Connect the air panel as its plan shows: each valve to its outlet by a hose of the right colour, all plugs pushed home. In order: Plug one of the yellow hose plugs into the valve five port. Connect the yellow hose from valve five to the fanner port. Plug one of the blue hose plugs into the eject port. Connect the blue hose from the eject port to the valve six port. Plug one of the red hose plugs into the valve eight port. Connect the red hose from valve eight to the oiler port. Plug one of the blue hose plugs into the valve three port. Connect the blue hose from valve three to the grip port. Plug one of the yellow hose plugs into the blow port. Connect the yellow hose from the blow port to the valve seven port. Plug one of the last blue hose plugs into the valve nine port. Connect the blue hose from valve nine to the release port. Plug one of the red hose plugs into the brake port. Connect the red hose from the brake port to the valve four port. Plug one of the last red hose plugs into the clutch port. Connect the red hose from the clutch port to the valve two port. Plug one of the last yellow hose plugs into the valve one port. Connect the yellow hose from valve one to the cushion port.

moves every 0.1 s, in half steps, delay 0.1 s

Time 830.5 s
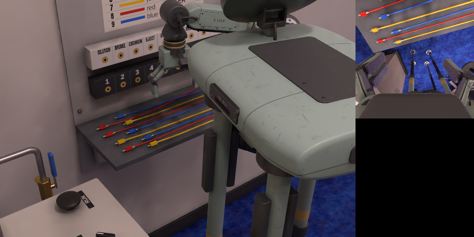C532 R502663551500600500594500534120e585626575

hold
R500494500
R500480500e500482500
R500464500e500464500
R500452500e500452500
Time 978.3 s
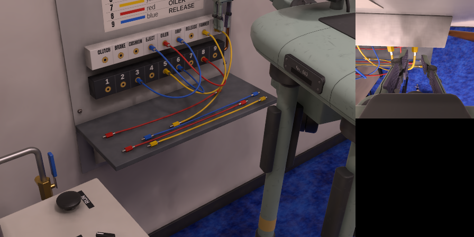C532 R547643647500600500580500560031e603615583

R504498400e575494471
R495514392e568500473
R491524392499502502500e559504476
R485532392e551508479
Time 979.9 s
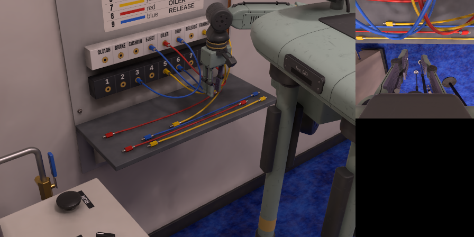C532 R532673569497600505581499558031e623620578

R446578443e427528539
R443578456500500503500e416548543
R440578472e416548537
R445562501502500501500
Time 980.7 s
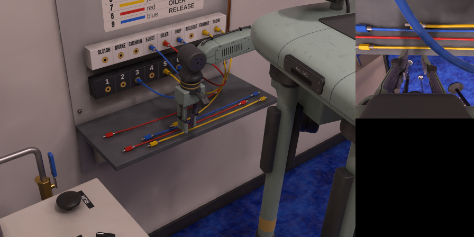C532 R511699561496600506579500561031e598631589

R491500526500462503500
R495500519500462500500
R496500517500462500500e507508501
R494502513500462500500e504508501
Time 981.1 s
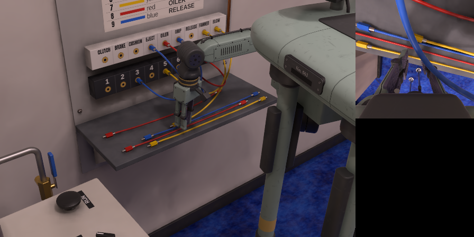C532 R509699567493600505561501579030e600635590

R494502513499462502500e504512501
R496500512499462502500
R497500513500462500500
R497500510500462500500
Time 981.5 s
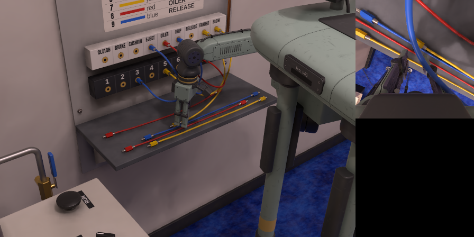C532 R508699569491600502537501593031e601637590

R496500512498462499500
R496500512498462499500
R497500510500462500500e502508501
R495500509499460502500e497506500
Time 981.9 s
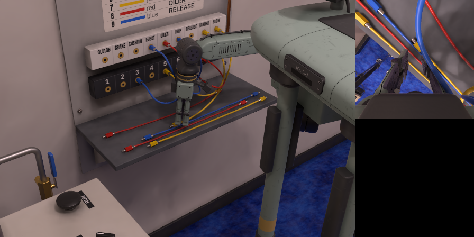C532 R508699572492600499510502599031e601640591

R496500512498462499500
R496502512498462499500
R497502510500462500500
R495500509500462500500
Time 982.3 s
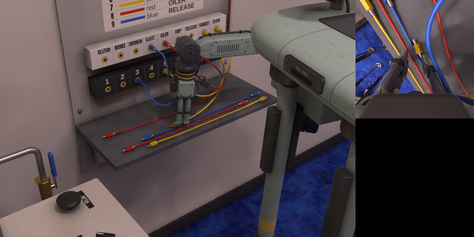C532 R507699574492600496482502598030e601642591

R495500509498462499500
R495500509498464499500e493504502
R497500510500468500500e492502501
R497500510500474500500e494500501
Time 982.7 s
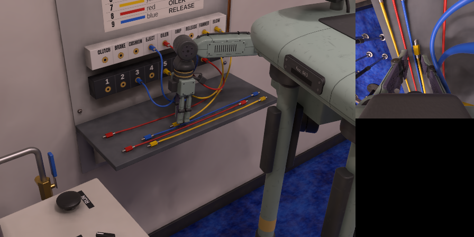C532 R506700576494600493456503590030e599644592

R496500507500482500500
R498500506500492500500
hold
hold
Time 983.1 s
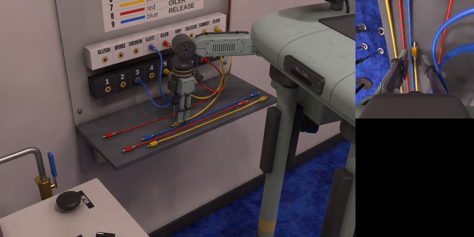C532 R505700577495600493444503583030e598645592

hold
R500502500503498497489
R500504500507498495500
R498510499509498492500
R501514498509498492500
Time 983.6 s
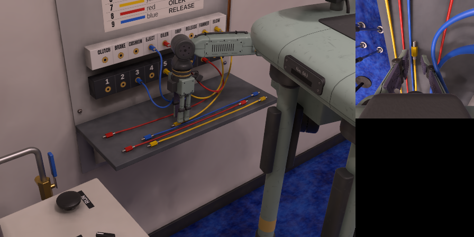C532 R505700577496600495444502583025e597644592

R501516498507498495500
R502516501504498498500
R495510509
R488504518
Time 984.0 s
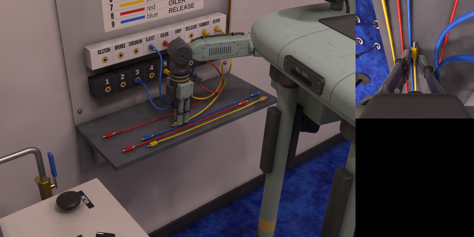C532 R506703577500600500443500582019e595643592

R484500523
R485500521
R491500514
R496502505
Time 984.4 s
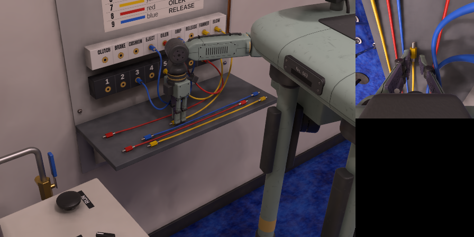C532 R503704581500600500442500582019e593644592

R499508502496500507500
R502512501491500514500
R503510500493500512500
R503504500
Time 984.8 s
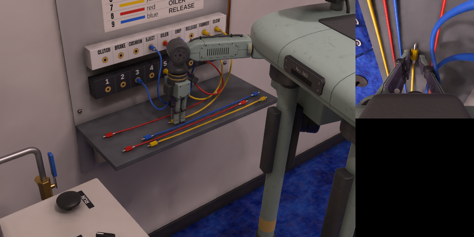C532 R503705582496600497442500582019e595647592

R500500500499500502500
hold
hold
R502500501
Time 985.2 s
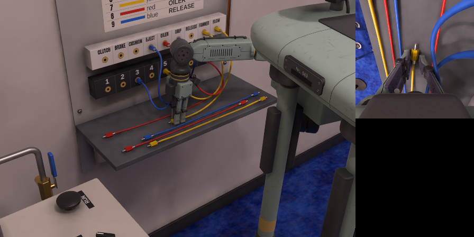C532 R503705582493600495443500582019e597648592

R504502501e501490498
R504502501e501490498
Re503496500
hold
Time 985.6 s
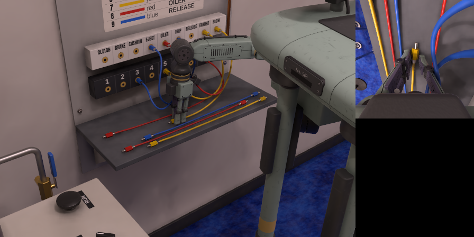C532 R503705582493600495443500582019e598647592

hold
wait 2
R500502500500500500481
hold
hold
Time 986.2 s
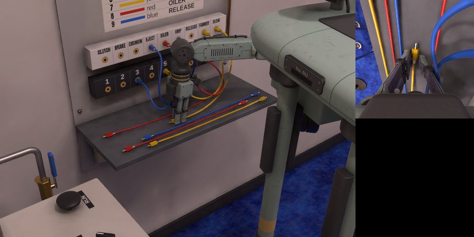C532 R504705582493600495443500582019e598647592

R499500502
hold
hold
hold
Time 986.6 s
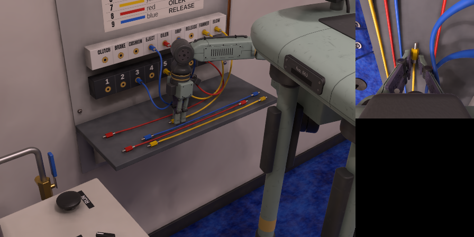C532 R504705582493600495443500582015e598647592

hold
R502490501500504500500
R504478501500510500500
R508474499500522500500
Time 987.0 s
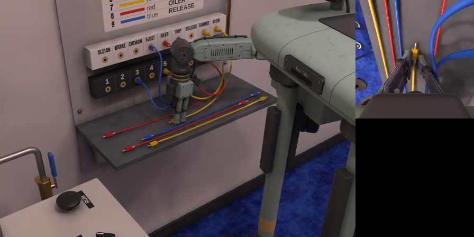C532 R504705582493600495443500582015e598647592

R511480496498530499500
R515486494498536499500
R519490492500538500500
R520494491500540500500
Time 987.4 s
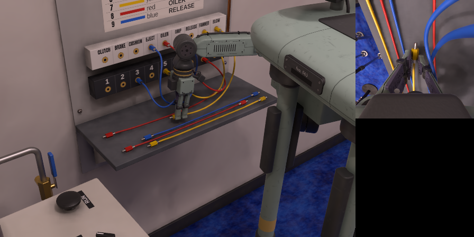C532 R506701582493600497460500592015e600644591

R520496491500540500500e518486494
R518498491498540499500e522484495
R518500491500538500500
R519500492500540500500
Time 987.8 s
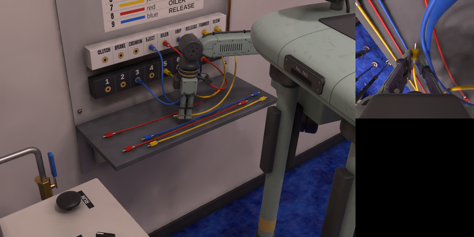C532 R510700580492600499488500599015e605642590

R520500491500540500500
R520498491497540500500
R523498488498538499500e521490494
R530498486500538500500e524482489
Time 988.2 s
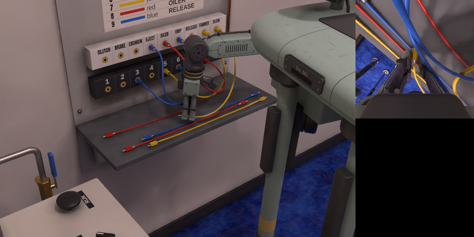C532 R514700578492600501517500599015e609641589

R536498481500536500500
R549498478500524500500
R559498476498514499500
R573492474498512499500
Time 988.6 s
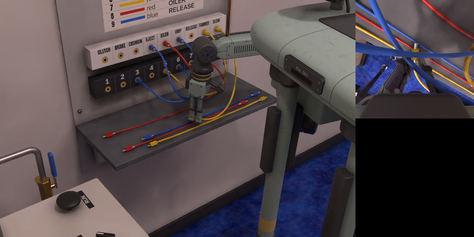C532 R521699574492600503539500592015e616638586

R582482479498516499500
R584460499498520499500e583482449
R577442519498526496500e574468447
R566426539498528496500e559464450
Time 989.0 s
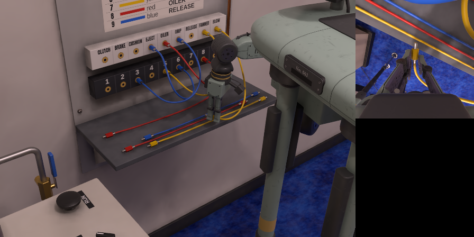C532 R538695571493600504550500587015e632637578

R555420553498530496500e540468460
R539412563497528497500e520464472
R522412565497524497500e499458486
R504412568500514497500e483456499
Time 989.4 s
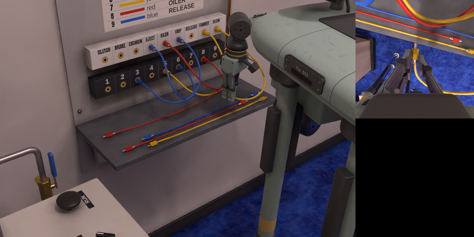C532 R549679580495600504566501575015e641630569

R491410571503508500500
R480412572
R471418570503502503500
R460420571e441458522
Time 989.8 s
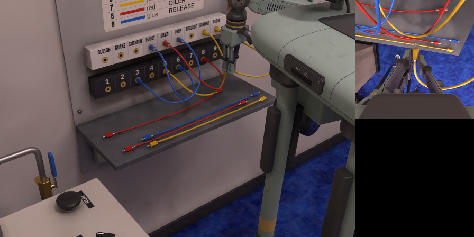C532 R549660594496600504572501570015e636622570

R455426571504502501500
R449434575
R445444577504502501500
R445468571e424482523
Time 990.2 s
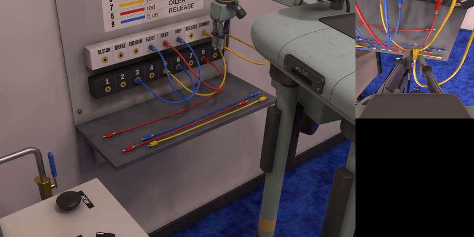C532 R540644609495600505573501569015e622614576

R449498562504502501500e440494520
R461538548e466516519
R472574534503502503500e489534520
R482600522e509548518
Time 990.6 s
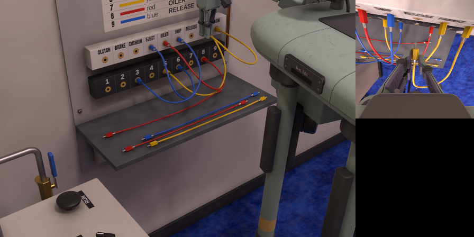C532 R530643622494600506574500568015e609613580

R487610513503500503500e515552517
R490608510e513550516
R491602511e509548515
R493576512e504536511
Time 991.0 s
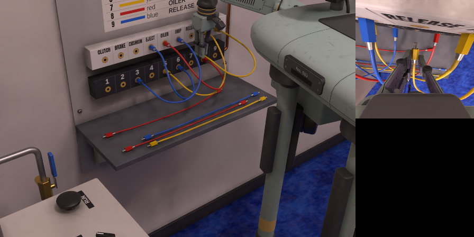C532 R527664626493599508574500567015e611623584

R494550508
R496524505
R499508502
hold
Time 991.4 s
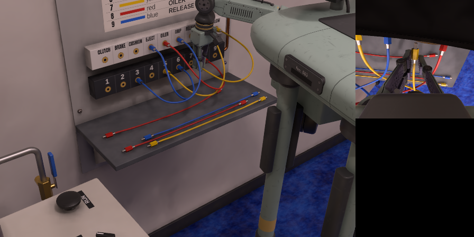C532 R525676628493599508574500567015e611629586

hold
hold
R496500502500504500500
R493500505502506501500
R492500506502508501500
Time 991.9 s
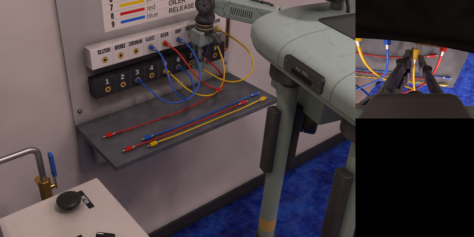C532 R525676628493599508575500567015e611629586

R494500508502508501500
R494500508
R494500508
R494500508
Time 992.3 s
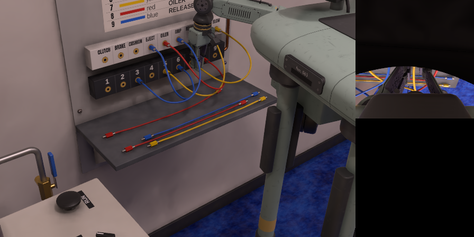C532 R524676629493599509578500563015e609629586

R495500506
R496498505505500504500
R496498505509500505500
R496496505512500507500
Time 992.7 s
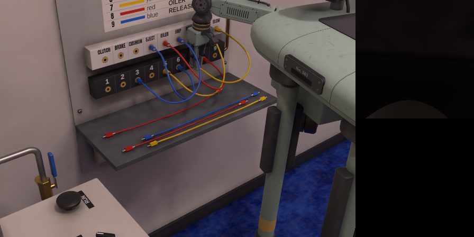C532 R523676631492599510578500563015e608629587

R495494506511500509500
R494494508511500509500
R491496511509500508500
R491496511
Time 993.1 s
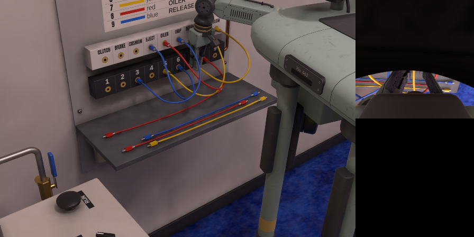C532 R522676631488598516578499563015e612630586

R490496515
R489496517
R489498517e494494501
R491498511
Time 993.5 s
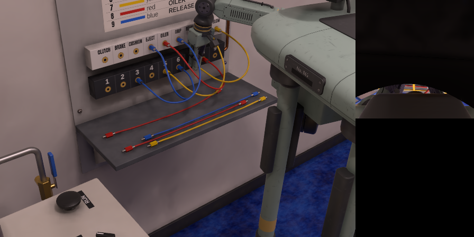C532 R521676633487598517578499563015e611631586

hold
hold
R496498505503500503516
R500500500502500501500
